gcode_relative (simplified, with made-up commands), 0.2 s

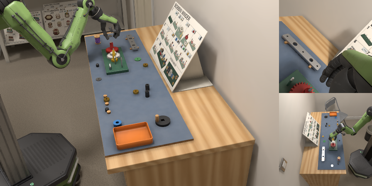R 526 -230 129, 0 -3 -100, 97 -26 1, 25, tips 15 27 125, 24 66 125, 6 67 125, -10 41 64. Base. Camera -294 -1529 780, 50 67 -55, 77 -63 -6

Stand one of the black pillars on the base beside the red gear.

G91 G1 X-6.4 Y-19.1 Z6.2 A-0.2 B0.0 C-5.1 S24.6
